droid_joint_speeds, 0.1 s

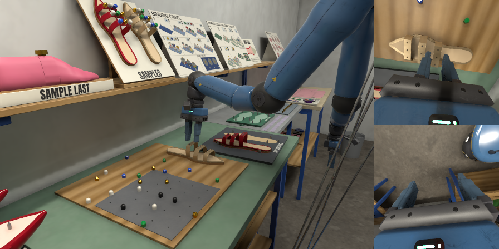R joints 86 0 70 0 -70 -86, 102 -539 680, 0 0 -100, 0 100 0, 94. L joints -20 29 71 -9 -103 -72, 574 74 906, 0 17 -99, 100 0 0, 28. Torso joints 745. Base. Camera 82 894 1243, 51 -81 -28, -85 -53 0

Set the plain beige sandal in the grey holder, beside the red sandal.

[0.00, 0.00, -0.01, 0.00, 0.00, 0.00, 0.00, 0.00, -0.01, -0.19, 0.01, 0.20, 0.04, 0.71, 0.000, 0.000, 0.000, 0.00]
